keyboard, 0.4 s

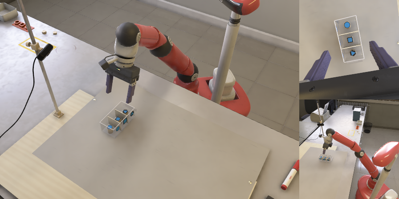R -110 739 733, -19 94 -28, -83 0 56, 80. Camera 897, 0 72 69, 100 0 0

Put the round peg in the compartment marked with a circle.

esc
